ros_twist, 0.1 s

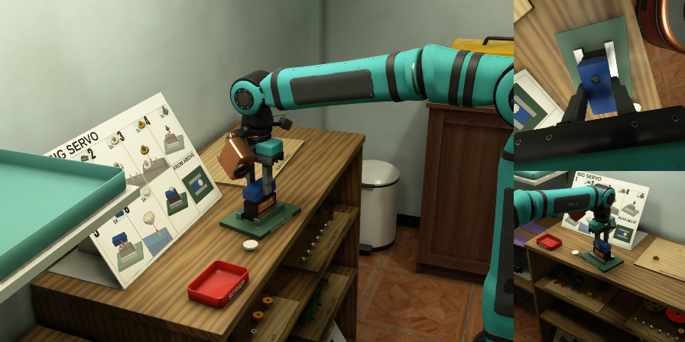R 589 -193 85, 0 0 -100, -90 44 0, 35. Camera 332 997 688, 19 -89 -42, -98 -19 -4

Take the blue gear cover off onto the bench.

twist: {linear: {x: -0.003, y: -0.002, z: 0.103}, angular: {x: 0.00, y: 0.00, z: 0.00}}
gripper: {position: 0.000}
